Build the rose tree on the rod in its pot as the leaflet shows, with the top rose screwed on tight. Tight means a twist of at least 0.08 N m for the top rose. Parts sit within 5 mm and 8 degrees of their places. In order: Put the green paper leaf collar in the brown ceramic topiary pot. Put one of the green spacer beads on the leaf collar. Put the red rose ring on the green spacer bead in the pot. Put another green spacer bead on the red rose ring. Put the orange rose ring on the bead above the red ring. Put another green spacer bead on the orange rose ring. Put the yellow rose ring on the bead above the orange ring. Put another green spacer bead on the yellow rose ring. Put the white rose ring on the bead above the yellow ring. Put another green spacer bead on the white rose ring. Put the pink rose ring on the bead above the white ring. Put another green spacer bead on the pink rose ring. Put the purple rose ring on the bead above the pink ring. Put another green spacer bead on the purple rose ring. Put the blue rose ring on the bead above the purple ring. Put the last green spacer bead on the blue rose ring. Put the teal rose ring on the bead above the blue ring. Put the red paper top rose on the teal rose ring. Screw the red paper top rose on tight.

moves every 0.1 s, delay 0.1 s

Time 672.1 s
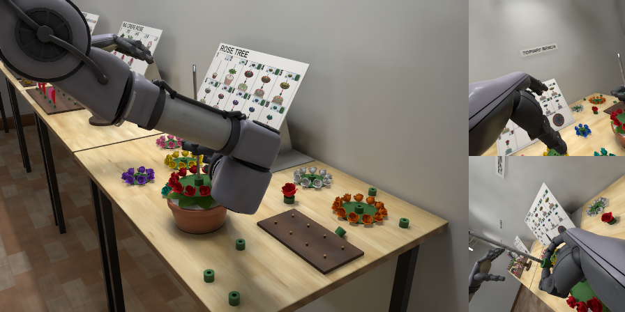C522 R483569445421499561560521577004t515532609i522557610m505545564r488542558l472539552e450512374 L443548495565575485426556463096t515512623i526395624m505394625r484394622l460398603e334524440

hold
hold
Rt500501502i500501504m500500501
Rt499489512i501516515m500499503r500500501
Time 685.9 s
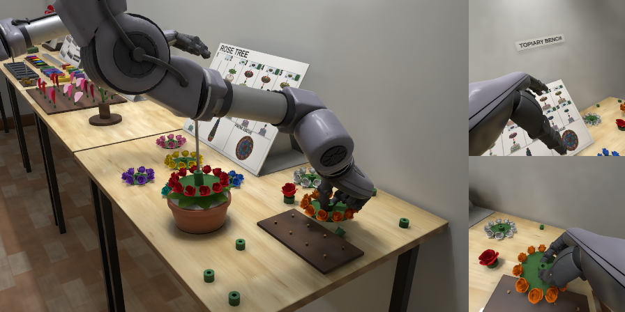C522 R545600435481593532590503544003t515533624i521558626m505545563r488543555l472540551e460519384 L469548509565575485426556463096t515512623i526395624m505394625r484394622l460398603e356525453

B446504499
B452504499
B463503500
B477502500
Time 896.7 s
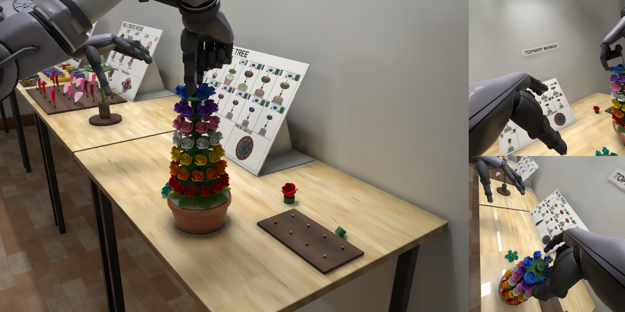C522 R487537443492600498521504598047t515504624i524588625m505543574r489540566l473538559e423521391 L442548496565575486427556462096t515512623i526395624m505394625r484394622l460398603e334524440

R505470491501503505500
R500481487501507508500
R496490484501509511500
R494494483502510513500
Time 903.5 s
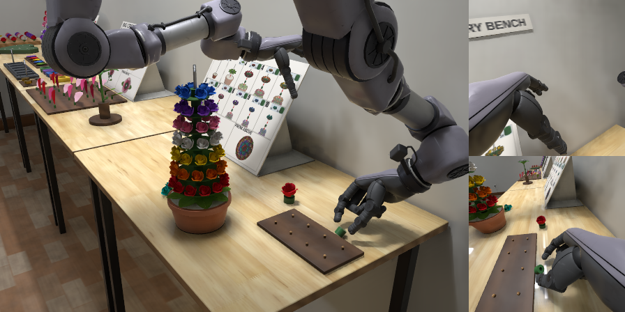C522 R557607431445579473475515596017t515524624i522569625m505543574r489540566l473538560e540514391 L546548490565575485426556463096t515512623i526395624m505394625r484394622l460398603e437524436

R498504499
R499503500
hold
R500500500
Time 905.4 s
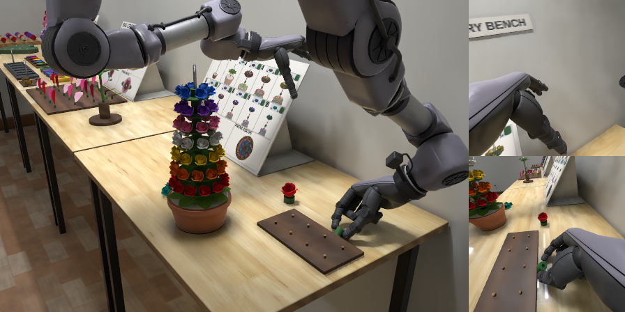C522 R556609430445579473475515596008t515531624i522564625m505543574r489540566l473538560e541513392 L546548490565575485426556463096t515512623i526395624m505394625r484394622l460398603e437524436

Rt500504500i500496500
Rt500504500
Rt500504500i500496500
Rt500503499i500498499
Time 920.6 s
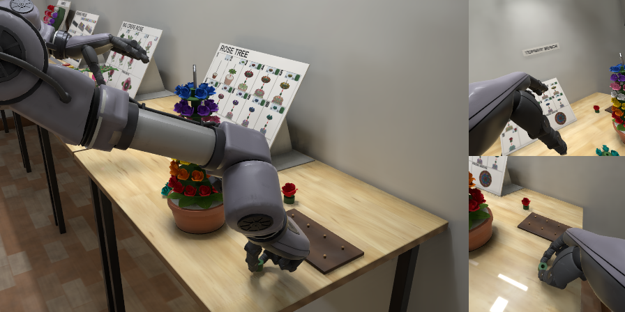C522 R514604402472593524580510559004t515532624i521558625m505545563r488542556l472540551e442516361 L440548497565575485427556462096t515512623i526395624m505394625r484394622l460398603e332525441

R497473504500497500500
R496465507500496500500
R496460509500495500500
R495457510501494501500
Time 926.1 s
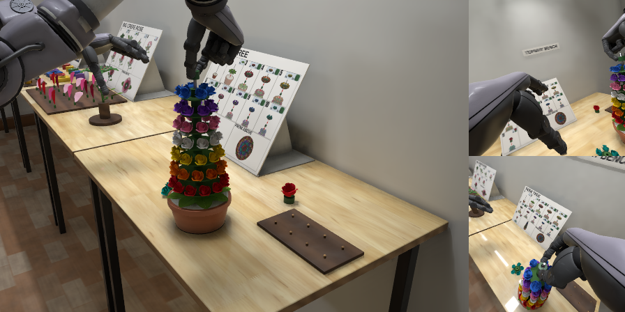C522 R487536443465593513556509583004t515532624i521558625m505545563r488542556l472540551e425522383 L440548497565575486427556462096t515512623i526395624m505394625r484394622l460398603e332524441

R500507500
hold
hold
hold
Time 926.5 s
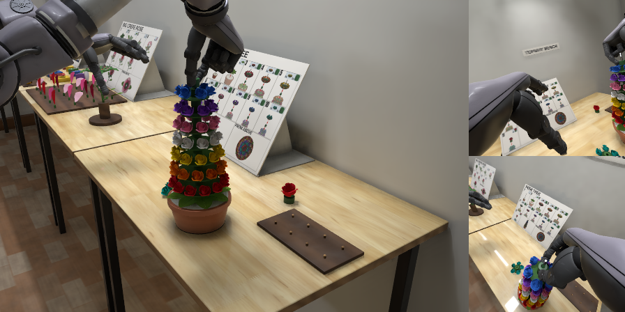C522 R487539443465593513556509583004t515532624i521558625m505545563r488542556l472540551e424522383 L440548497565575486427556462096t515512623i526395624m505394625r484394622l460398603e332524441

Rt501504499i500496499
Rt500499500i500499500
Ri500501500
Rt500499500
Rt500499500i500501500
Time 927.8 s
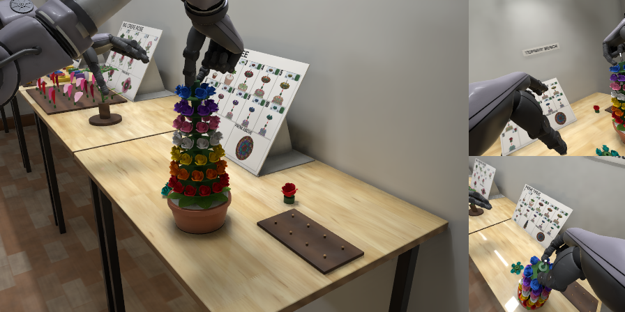C522 R487538443465593513556509583011t515527624i522565625m505543570r489541561l473539556e424522383 L440548497565575486427556462096t515512623i526395624m505394625r484394622l460398603e332524441

Ri500502500
hold
hold
R500492500t501500500m500500502r500500502l500500502
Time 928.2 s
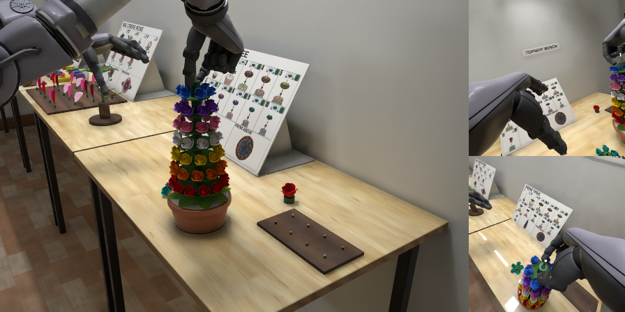C522 R487538443465593513556509583013t515527624i522566625m505543572r489540564l473538558e424522383 L440548497565575486427556462096t515512623i526395624m505394625r484394622l460398603e332524441

R500483501t501505499i500496499m500500501r500500501l500500501
R502479501500498498500i500495499m500500498r500501498l500500498
R503479500500496495500t500499501i500501501m500500501r500500501l500500501
R504479499500494493500i500503501
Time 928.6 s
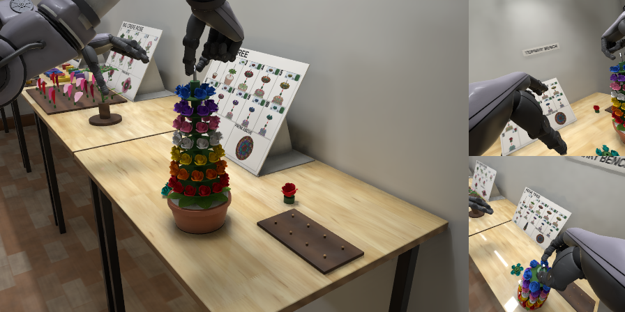C522 R488530443469594512554507584008t516530623i522563625m505543572r489541564l473538557e427521385 L440548497565575486427556462096t515512623i526395624m505394625r484394622l460398603e332524441

R505480499499493492500
R504487499499495495500
hold
R500500500500500500500
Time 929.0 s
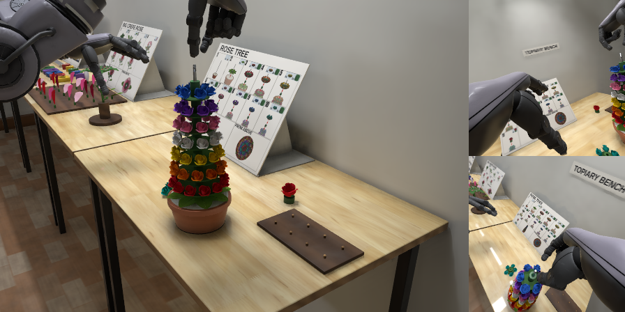C522 R489525443475596509548504588013t515527625i522566625m505543574r489540566l473538560e429520387 L440548497565575486427556462096t515512623i526395624m505394625r484394622l460398603e332525441

hold
hold
B501506500
B501516500
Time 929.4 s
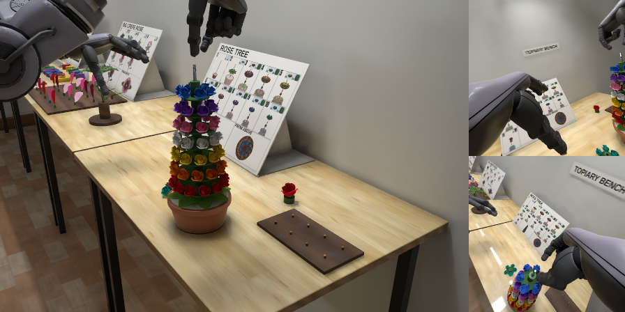C522 R489525443475596509548504587013t515527625i522566625m505543574r489540566l473538560e429520387 L439548498565575485427556462096t515512623i526395624m505394625r484394622l460398603e331524442

B502528500
B502538500
B502547499
B503555499
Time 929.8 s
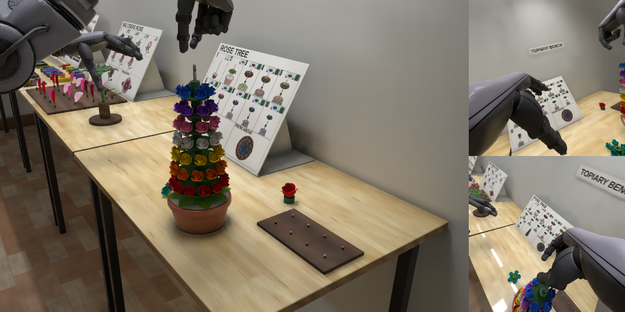C522 R479525459475596509548504587013t515527625i522566625m505543574r489540566l473538560e421520401 L430548514565575485427556462096t515512623i526395624m505394625r484394622l460398603e323524456

B503559499
B503562499
B504564499
B504563500
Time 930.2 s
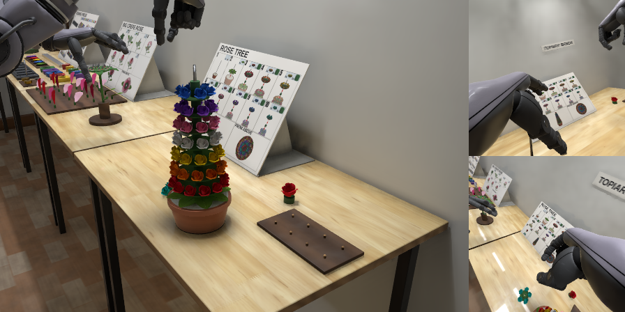C522 R466525480475596509549504587013t515527625i522566625m505543574r489540566l473538560e406520424 L417548535565575485427556462096t515512623i526395624m505394625r484394622l460398603e308524479

B503560500
B503556499
B503548499
B502541500
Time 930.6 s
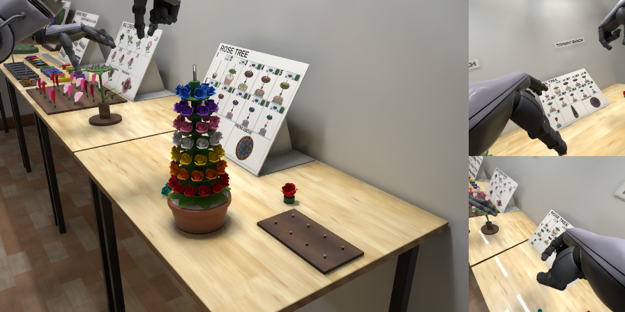C522 R452525503475596510549504587013t515527625i522566625m505543574r489540566l473538560e393520445 L403548558565575485426556462096t515512623i526395624m505394625r484394622l460398603e295525501

B501531500
B501520500
B501509500
hold
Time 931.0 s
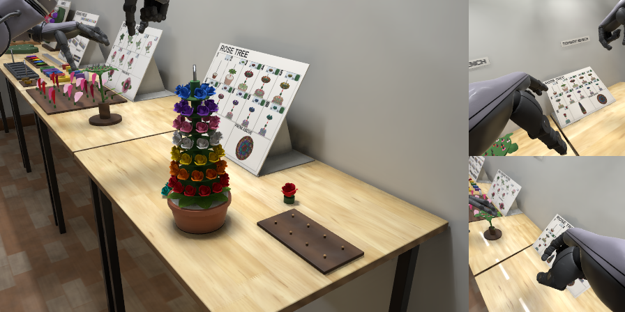C522 R448525510475596510549504587013t515527625i522566625m505543574r489540566l473538560e387520454 L399548565565575485426556462096t515512623i526395624m505394625r484394622l460398603e290525509

hold
hold
hold
hold
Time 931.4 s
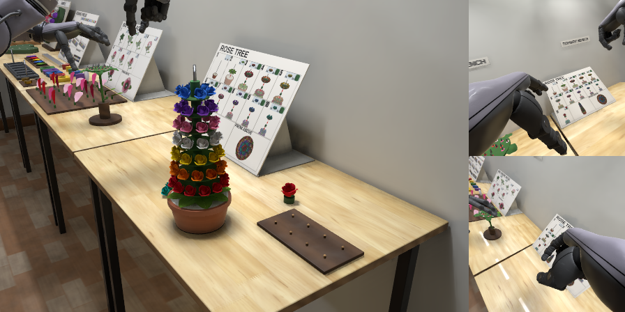C522 R448525509475596510549504587013t515527625i522566625m505543574r489540566l473538560e388520454 L399548564565575485426556462096t515512623i526395624m505394625r484394622l460398603e290524509

hold
R502509494499507500500
R504517489498514499500t500496500i500504500
R505521488498517499500t500493500i501507500
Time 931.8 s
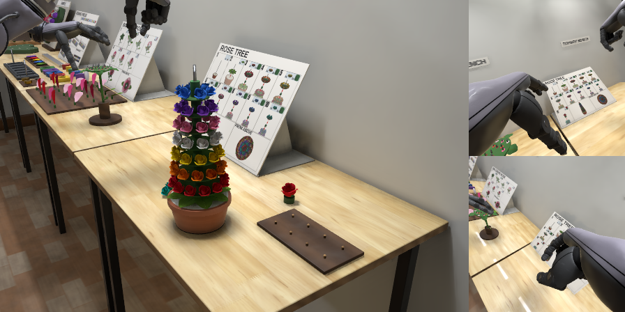C522 R449528507477597511558505582014t515526625i522567625m505543574r489540566l473538560e384521452 L399548564565575485426556462096t515512623i526395624m505394625r484394622l460398603e290525509

R506521490498516499500t500490500i501510500
R506522489497516498500t500489500i501511500
R504522488497516498500t500490500i501510500
R503522488497517499500
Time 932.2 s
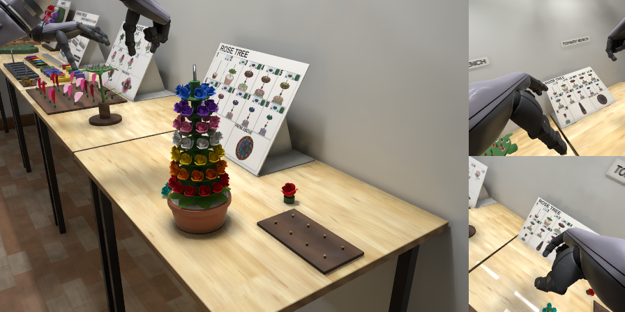C522 R451538502481597513576506565032t515514625i523580626m505543574r489540566l473538560e376524450 L399548564565575485426556462096t515512623i526395624m505394625r484394622l460398603e290525509

R504522488497517499500
R506522488497517498500
R506522487497516498500
R506522486497516499500
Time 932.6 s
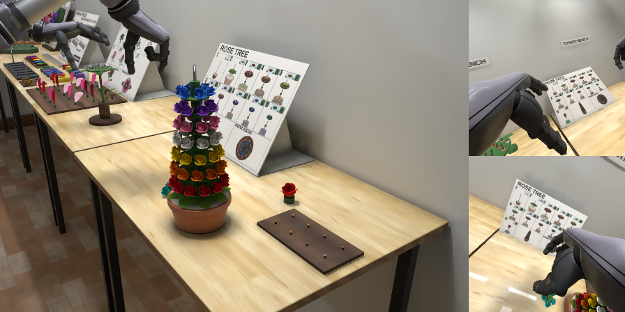C522 R454547497486598513590507543037t515511625i524582626m505543574r489540566l473538560e369525448 L399548564565575485426556462096t515512623i526395624m505394625r484394622l460398603e290525509

R506522485498517499500
R506521487498517498500
R504522488497516498500
R504520489497516498500
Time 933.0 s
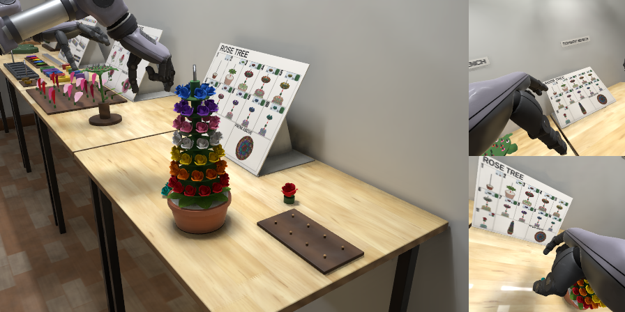C522 R457557491491599512598507519037t515511625i524582626m505543574r489540566l473538560e365526447 L399548564565575485426556462096t515512623i526395624m505394625r484394622l460398603e290525509

R505519488497517499500
R505519487497516499500
R505520487497516499500
R505521487498517499500
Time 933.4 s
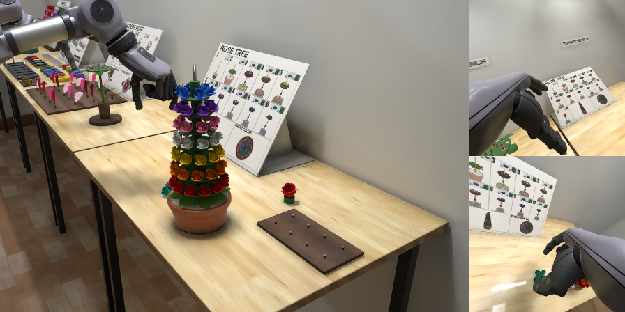C522 R459566485495599510600506493037t515511625i524582626m505543574r489540566l473538560e364526447 L399548564565575485426556462096t515512623i526395624m505394625r484394622l460398603e290524509

R506521488498517498500
R506521489497516498500
R504522489497516499500
R504522489497516499500
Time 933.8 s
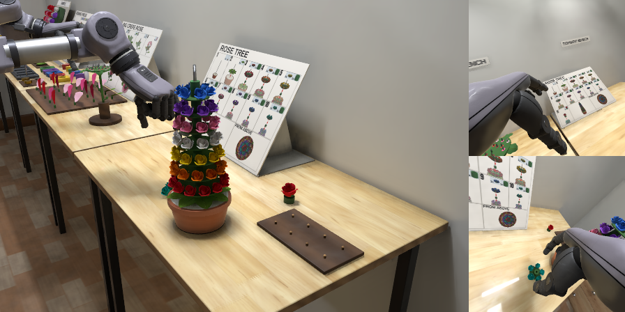C522 R462577479499600507594503465037t515511625i524582626m505543574r489540566l473538560e365525447 L399548564565575485426556462096t515512623i526395624m505394625r484394622l460398603e290524509

R506522488497516499500
R508524485498513499500
R509527482499509499500
R509532480499505499500
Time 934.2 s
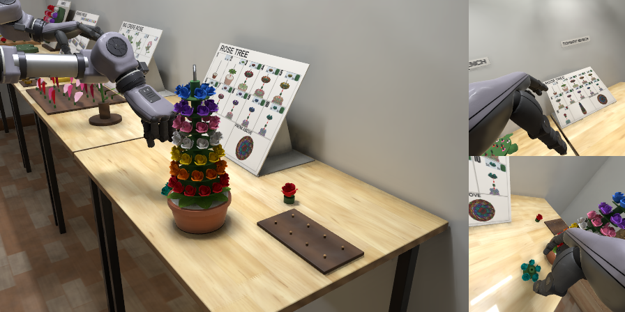C522 R465588472502600504586501449037t515511625i524582626m505543574r489540566l473538560e370525447 L399548564565575485426556462096t515512623i526395624m505394625r484394622l460398603e290524509

R509533482
R504531490500500500500
R500527496
R499514501
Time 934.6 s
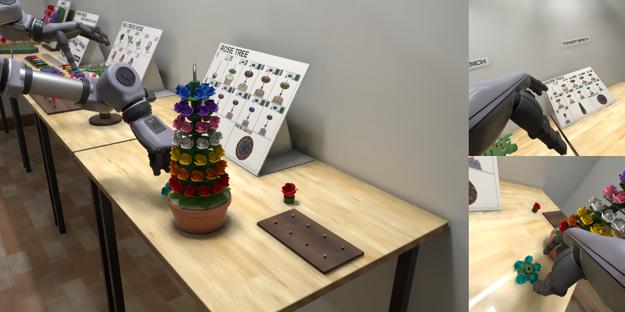C522 R467601468502600504586501449037t515511625i524582626m505543574r489540566l473538560e375525445 L399548564565575485426556462096t515512623i526395624m505394625r484394622l460398603e290524509

R499504501
hold
hold
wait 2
R502504502
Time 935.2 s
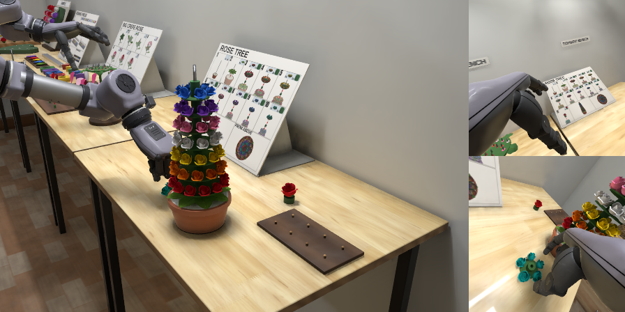C522 R467601468502600504586500449037t515511625i524582626m505543574r489540566l473538560e376525445 L399548564565575485426556462096t515512623i526395624m505394625r484394622l460398603e290524509

R503508504
R504509504
R503508503
R501508501
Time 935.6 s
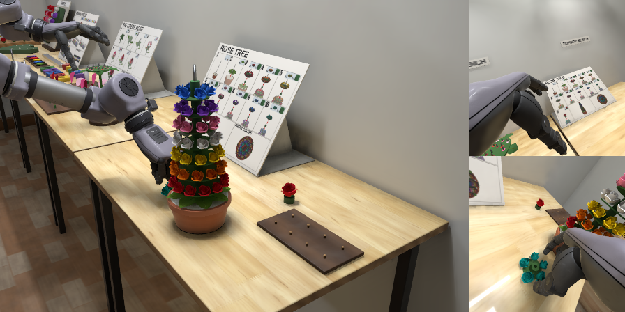C522 R468604470502600504586501449037t515511625i524582626m505543574r489540566l473538560e379524447 L399548564565575485426556462096t515512623i526395624m505394625r484394622l460398603e290524509

R500509500
R500509500
R500508500
hold
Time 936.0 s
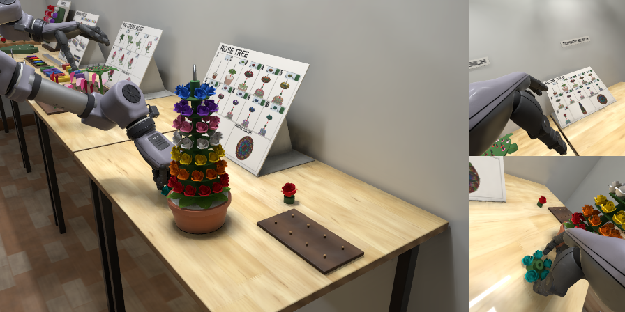C522 R468608470502600504586501449037t515511625i524582626m505543574r489540566l473538560e381523449 L399548564565575485426556462096t515512623i526395624m505394625r484394622l460398603e290524509

R500501500
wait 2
R500500499t500505500i500496500
R499499499t500506500i500495500
R499499499
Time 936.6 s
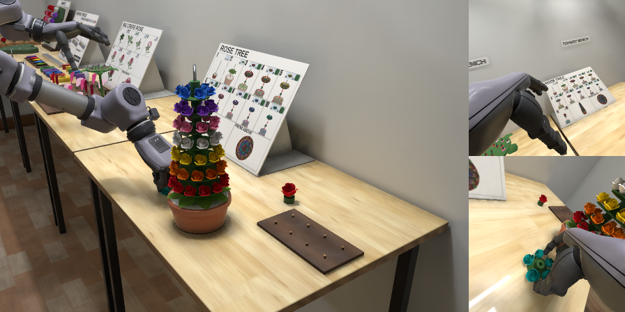C522 R468609469502600504586501449032t515514625i523579626m505543574r489540566l473538560e381523448 L399548564565575485426556462096t515512623i526395624m505394625r484394622l460398603e290525509

Rt500503500i500495500
Rt500503500i500495500
Rt500503500i500495500
Rt500504500i500495500
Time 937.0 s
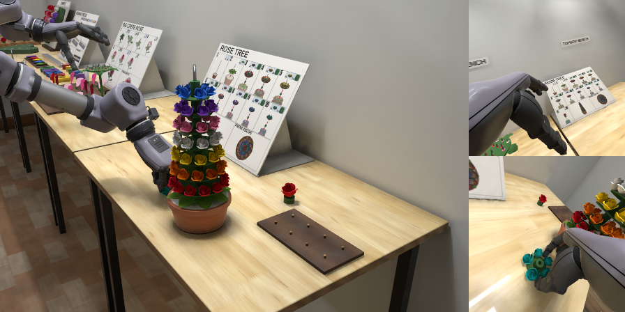C522 R468609469502600504586500449027t515517625i523574626m505543574r489540566l473538560e380523448 L399548564565575485426556462096t515512623i526395624m505394625r484394622l460398603e290525509

Rt500502500i500498500
Rt501506499i500495499m500500498r500500498l500500498
Rt501509498i500492498m500500497r500500497
Rm500500497l500500497
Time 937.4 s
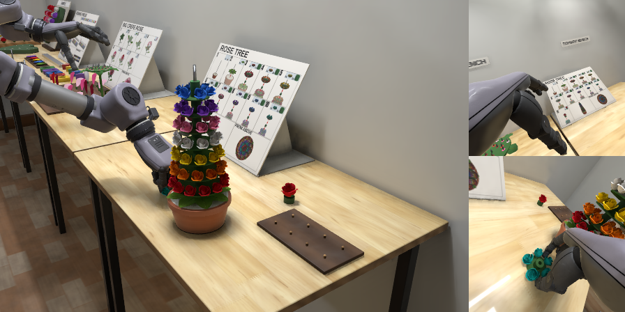C522 R468609469502600504586500449023t515520624i523572625m505543572r489540564l473538558e380523448 L399548564565575485426556462096t515512623i526395624m505394625r484394622l460398603e290524509

Rt500509499i499492499m500500497r500500497
Rm500500497r500500497l500500498
Rt501508499m500500497l500500498
Rt502508499i500491499m500500497r500500497l500500498
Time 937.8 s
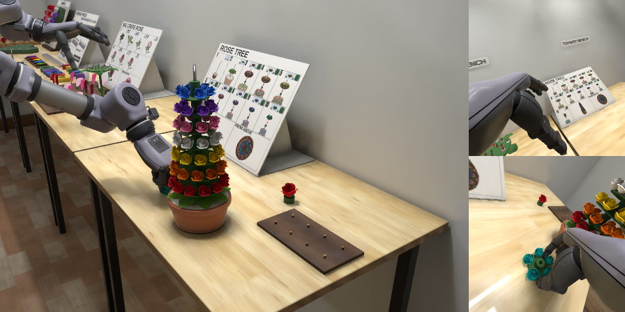C522 R468609469502600504586500449022t514520624i523572625m505544568r489540561l473538556e380523448 L399548564565575485426556462096t515512623i526395624m505394625r484394622l460398603e290524509

R500498500
R500496501m500500497r500501497l500501498
R500494501
R500491500m500500497r500501498l500501498
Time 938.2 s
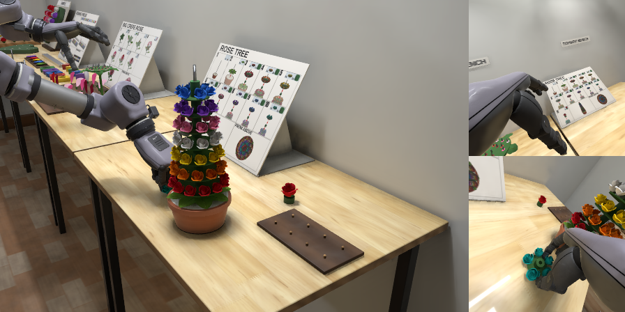C522 R468607470502600504586500449022t515520624i523572626m505544565r488541558l473539553e380523448 L399548564565575485426556462096t515512623i526395624m505394625r484394622l460398603e290524509

R500489499
R501488499
R501492500i499492498m500501499r500501499l500501499
R500497500
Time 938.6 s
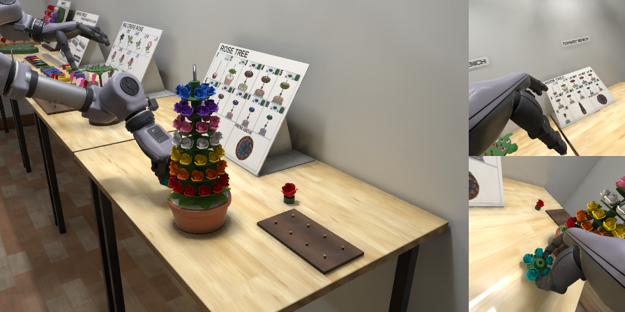C522 R468602469502600504586500449023t515520624i523571626m505544563r488542556l472540552e378524447 L399548564565575485426556462096t515512623i526395624m505394625r484394622l460398603e290525509

hold
hold
R498488504
R496475508
R492470512
